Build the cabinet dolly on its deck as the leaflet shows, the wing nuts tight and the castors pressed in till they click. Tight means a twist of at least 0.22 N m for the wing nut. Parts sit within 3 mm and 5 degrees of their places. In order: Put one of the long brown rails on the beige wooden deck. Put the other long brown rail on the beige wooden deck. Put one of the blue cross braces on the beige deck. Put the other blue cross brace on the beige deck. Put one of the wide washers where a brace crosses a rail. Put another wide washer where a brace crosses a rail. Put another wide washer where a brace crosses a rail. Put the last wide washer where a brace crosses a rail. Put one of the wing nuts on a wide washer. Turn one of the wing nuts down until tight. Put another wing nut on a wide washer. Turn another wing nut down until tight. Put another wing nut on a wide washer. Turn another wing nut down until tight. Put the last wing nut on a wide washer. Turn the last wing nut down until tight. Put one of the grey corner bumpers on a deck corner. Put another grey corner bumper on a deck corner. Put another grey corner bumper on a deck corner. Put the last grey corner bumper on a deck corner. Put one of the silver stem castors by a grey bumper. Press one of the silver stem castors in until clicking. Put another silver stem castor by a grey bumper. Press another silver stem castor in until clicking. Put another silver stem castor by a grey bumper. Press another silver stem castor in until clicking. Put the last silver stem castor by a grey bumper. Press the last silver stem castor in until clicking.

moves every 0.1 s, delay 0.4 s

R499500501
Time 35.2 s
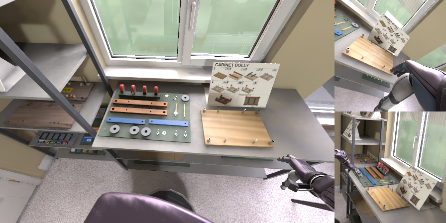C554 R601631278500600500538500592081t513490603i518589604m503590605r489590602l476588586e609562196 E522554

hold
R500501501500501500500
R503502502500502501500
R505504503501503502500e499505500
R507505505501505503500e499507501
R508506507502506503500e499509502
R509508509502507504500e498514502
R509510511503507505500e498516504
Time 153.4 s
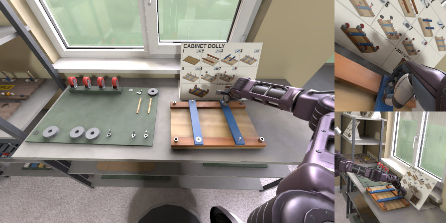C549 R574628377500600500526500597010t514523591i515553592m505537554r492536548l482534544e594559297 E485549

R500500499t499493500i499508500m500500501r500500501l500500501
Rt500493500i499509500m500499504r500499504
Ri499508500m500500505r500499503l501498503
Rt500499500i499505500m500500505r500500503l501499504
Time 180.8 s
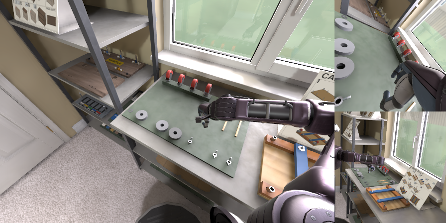C549 R529619344500600500483500599023t513515590i514563592m505537562r492534555l482532550e594558297 E485549

R433501520501492501500e443502530
R433502520501492501500e441501525
R434502519500492500500
R433502520501491500500
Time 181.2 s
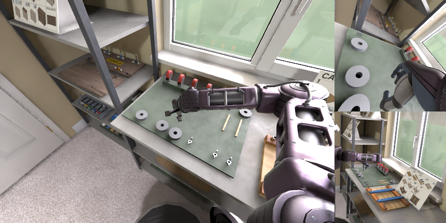C549 R502620352501600499472501596023t513515590i514563592m505537562r492534555l482532550e573561314 E485549

R434501520501491501500
R437502519501492501500
R444501516501493501500
R456501513501495500500e452503495
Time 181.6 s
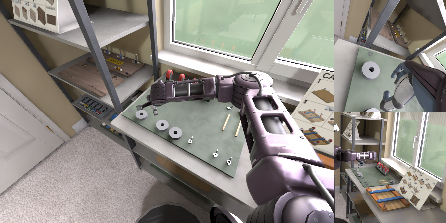C549 R475621361501600499461501592023t513515590i514563592m505537562r492534555l482532550e548561323 E485549

R469500510501496500500e465502494
R482500506e478501496
R493500503501499501500
hold
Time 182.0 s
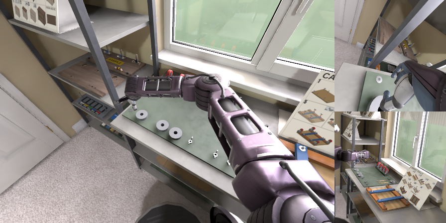C549 R451622368501600499452501588023t513515590i514563592m505537562r492534555l482532550e524564323 E485549

hold
hold
hold
hold
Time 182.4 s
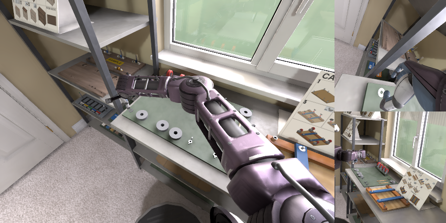C549 R447622370500600500450500587023t513515590i514563592m505537562r492534555l482532550e519564322 E485549

hold
R500500498
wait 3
R500499499
hold
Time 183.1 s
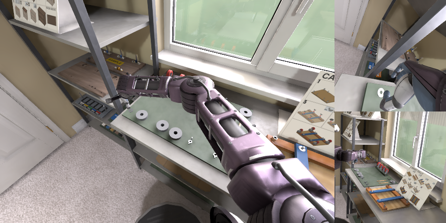C549 R447622369500600500450500587023t513515590i514563592m505537562r492534555l482532550e519564322 E485549

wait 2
R504511503
R508523506
R508530505
R504528502
R501522499
R499514499
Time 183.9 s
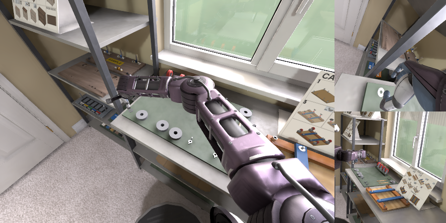C549 R448625370500600500450500587023t513515590i514563592m505537562r492534555l482532550e520567322 E485549

R499507499
hold
hold
hold
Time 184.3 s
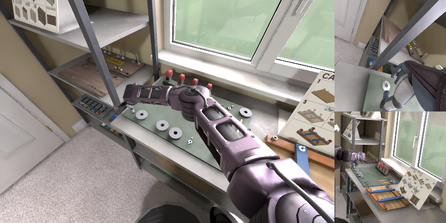C549 R450636371500600500450500587023t513515590i514563592m505537562r492534555l482532550e518573320 E485549

R500500499
hold
R500501499t501505500i501495500
hold
Ri500495500
Rt500503500i500495500
Ri500495500
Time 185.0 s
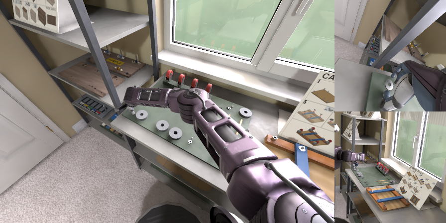C549 R449637371500600500450500587023t513515590i514563592m505537562r492534555l482532550e518573320 E485549

Rt500502500i501495500
Rt500502500i500495500
Rt500503500i500495500
Ri500495500
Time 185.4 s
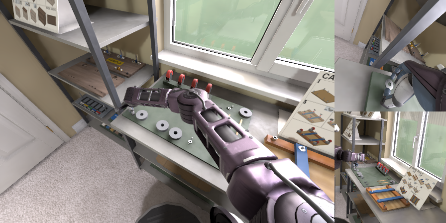C549 R450637372500600500450500587014t514520590i514557591m505537562r492534555l482532550e518573320 E485549

Rt500501499i500498499
R500501499t501504498i501496498m500500497r500500498l500501498
Rt500504498l501500498
Rt500505498i501494498r500500497
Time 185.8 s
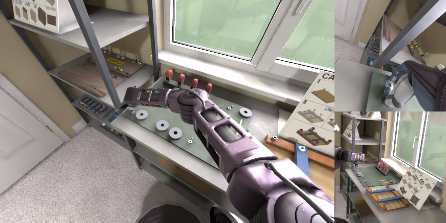C549 R450637372500600500450500587010t514522591i515553592m505537562r492534555l482532550e518573320 E485549

Ri501494498m500500497l501500498
hold
Rm500500497r500500498l500500498
hold
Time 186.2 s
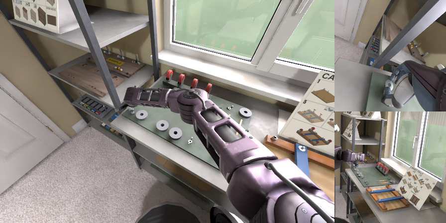C549 R450637372500600500450500587010t515523591i515553592m505537559r492534553l482533548e518573320 E485549

R500493499m500500498r500500498l500500498
R500480499
R506471498500499500500
R517471494500496500500m500500499r500501499l500501499
R533477489500492500500
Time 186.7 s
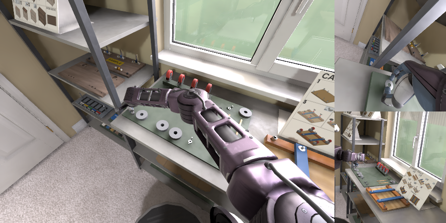C549 R450637371500600500450500587010t515523591i515553592m506537556r492534551l482533546e518573320 E485549

R549485483500489500500e561486506
R561490480500487500500e573487499
R565493478499485500500r499501499l500501500e572489492
R565492478499485500500e570489485
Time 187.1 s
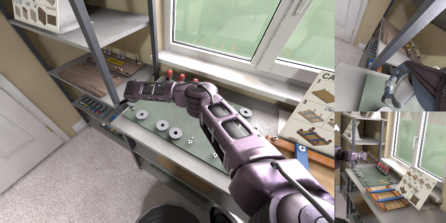C549 R454627370500600500447500585009t515523591i515553592m506537555r492534549l482533544e530567323 E485549

R565492477499485499500e566489479
R564493477499485499500e563488473
R564493478499485500500e559488468
R565492478499485500500e554489464
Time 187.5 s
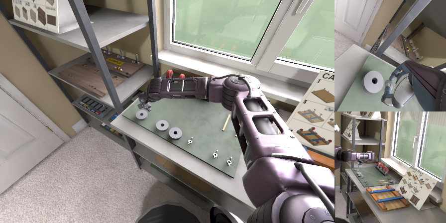C549 R479623362500600501432499573009t515523591i515553592m506537554r492535549l482534544e559562320 E485549

R566492478499485500500
R565492478499485500500
R564493478499485500500
R561493479500486500500
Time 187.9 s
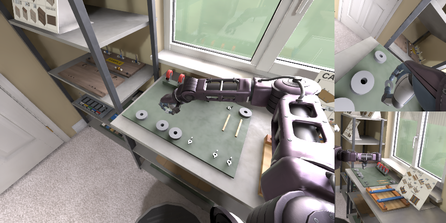C549 R505619353500600501419500558009t515523591i515553592m506537554r491535548l482535544e584557307 E485549

R554494482500487500500
R544494486499489499500
R531496490499492499500
R519498494
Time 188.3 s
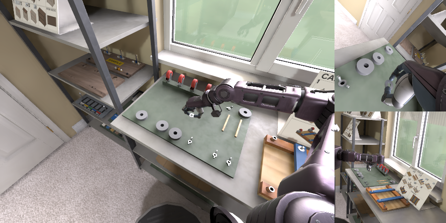C549 R532617344500600500408500540009t515523591i515553592m506537554r491535548l482535544e600556289 E485549

R508499497500498500500
hold
hold
hold
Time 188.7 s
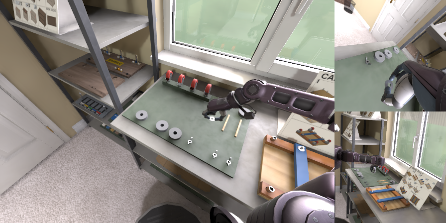C549 R548615339500600500404500527009t515523591i515553592m506537554r491535548l482535544e605556280 E485549

hold
B499500499
B495496493
Ri501493496 B486489482
Rt499503499 B476482467
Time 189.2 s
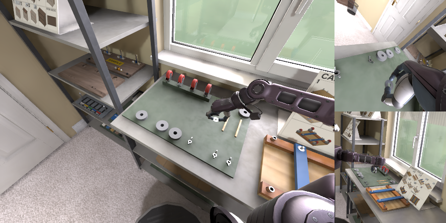C549 R549615339500600500404500526009t515523591i515553592m506537554r491535548l482535544e605556280 E485549

B466475455
B457470444
B450466436
B446463429
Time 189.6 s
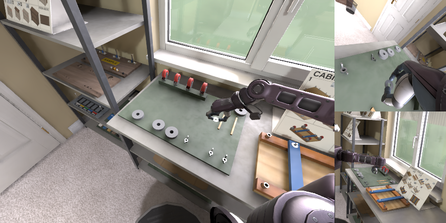C549 R550615338500600500404500526010t515523591i515553592m506537554r491535548l482535544e607555279 E485549

B444462427
B445462428
B447464432
B452467438
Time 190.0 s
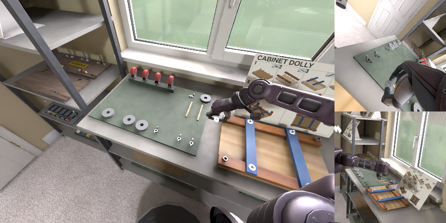C549 R550615339500600500404500526010t514522592i515552591m506537554r491535548l482535544e606555279 E485549

B459472447
B468477457
R498500501 B478484470
B488491484
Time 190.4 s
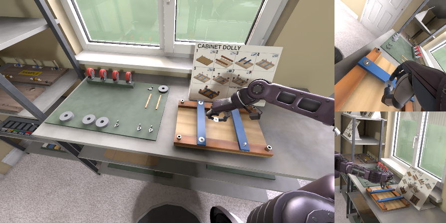C549 R549615339500600500404500526010t514522592i515552591m506537554r491535548l482535544e604556280 E485549

Rt499505497i501494498
hold
hold
hold
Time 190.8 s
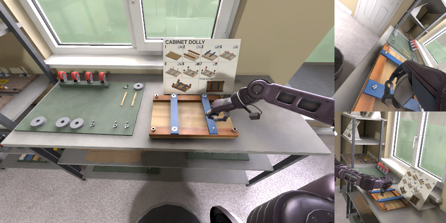C549 R549615339500600501404500526010t514522592i515552591m506537554r491535548l482535544e604556281 E485549

hold
hold
hold
hold
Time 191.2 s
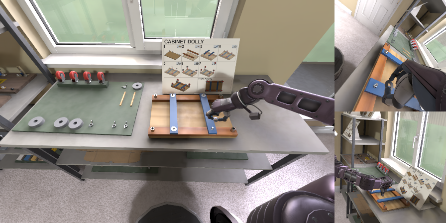C549 R549615339500600500404500526010t514523591i515553592m506537554r491535548l482535544e605556280 E485549

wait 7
R498499500
hold
hold
R499500499
R499501498
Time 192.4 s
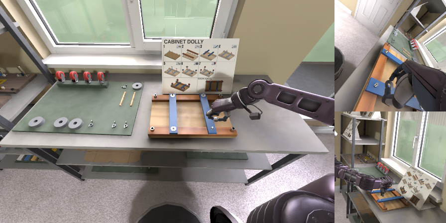C549 R549615339500600500404500526010t514523591i515553592m506537554r491535548l482535544e605556280 E485549

R496508493
R493516488
R493519490500501500500
R496518494
R498511498
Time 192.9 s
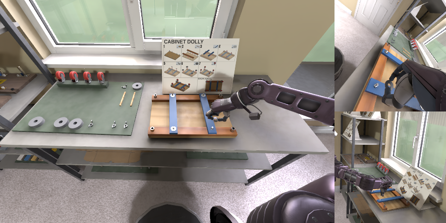C549 R549616338500600500404500526010t514523591i515553592m506537554r491535548l482535544e605556280 E485549

hold
hold
hold
R499500500
